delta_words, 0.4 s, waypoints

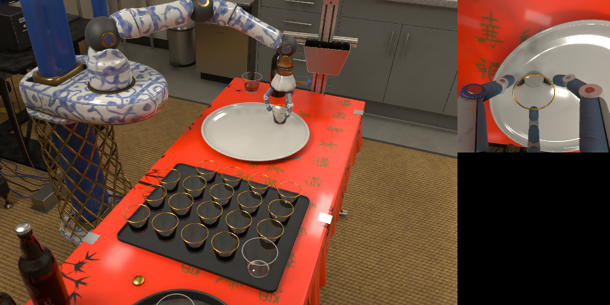R 211 799 1405, 0 100 -1, -61 0 -79, 72, tips 0 -44 146, 38 22 147, -37 22 147. Base. Camera 865, 1 58 81, 100 -1 0

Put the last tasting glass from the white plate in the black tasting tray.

R down 5 tipaway 0 close 25t500511499i487493498m512493498
